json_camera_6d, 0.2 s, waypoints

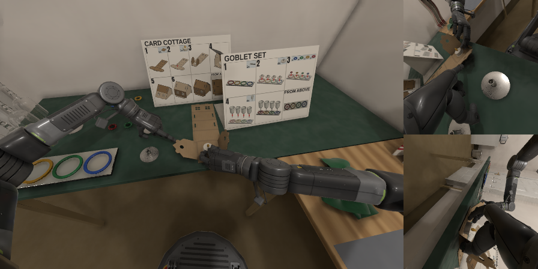R 50 72 530, -14 -30 94, -99 13 -11, 58, tips 15 9 124, 24 82 126, 6 83 125, -10 40 66, -21 39 60. L -196 21 581, -3 64 77, -99 -13 7, 61, tips 16 -18 107, 24 -143 98, 6 -43 74, -10 -40 66, -22 -39 60. Base. Head 3 40. Camera 473, -1 -64 -77
{"right": {"position": [0.050, 0.072, 0.530], "rotation": [0.088, 0.944, 0.319, -0.986, 0.129, -0.109], "gripper": 0.058, "thumb": [0.015, 0.009, 0.124], "index": [0.024, 0.082, 0.126], "middle": [0.006, 0.083, 0.125], "ring": [-0.010, 0.040, 0.066], "little": [-0.021, 0.039, 0.060]}, "left": {"position": [-0.196, 0.021, 0.581], "rotation": [-0.145, 0.759, -0.634, -0.989, -0.129, 0.072], "gripper": 0.061, "thumb": [0.016, -0.018, 0.107], "index": [0.024, -0.143, 0.098], "middle": [0.006, -0.043, 0.074], "ring": [-0.010, -0.040, 0.066], "little": [-0.022, -0.039, 0.060]}, "base": [0.000, 0.000, 0.000], "head": [0.053, 0.699]}

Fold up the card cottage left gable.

{"right": {"position": [0.050, 0.074, 0.532], "rotation": [0.097, 0.944, 0.314, -0.986, 0.134, -0.100], "gripper": 0.058, "thumb": [0.015, 0.011, 0.124], "index": [0.027, 0.086, 0.126], "middle": [0.006, 0.082, 0.125], "ring": [-0.010, 0.041, 0.066], "little": [-0.021, 0.039, 0.060]}, "left": {"position": [-0.185, 0.014, 0.575], "rotation": [-0.143, 0.759, -0.635, -0.990, -0.117, 0.083], "gripper": 0.061, "thumb": [0.016, -0.017, 0.107], "index": [0.026, -0.144, 0.096], "middle": [0.006, -0.043, 0.074], "ring": [-0.010, -0.040, 0.066], "little": [-0.021, -0.039, 0.059]}, "base": [0.000, 0.000, 0.000], "head": [0.050, 0.699]}
